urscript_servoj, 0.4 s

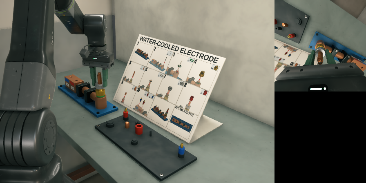R joints -38 41 81 0 58 -164, 511 275 117, 0 0 -100, -39 92 0, 35. Torso joints 489. Base. Camera -155 -508 555, 68 60 -42, 66 -75 0
servoj([-0.6698, 0.7185, 1.4164, -0.0025, 1.0064, -2.8681])
rq_move(173)
set_torso([0.489])
set_base([0.000, 0.000, 0.0000])

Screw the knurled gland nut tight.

servoj([-0.6678, 0.7200, 1.4126, -0.0009, 1.0115, -2.4705])
rq_move(196)
set_base([0.000, 0.000, 0.0001])
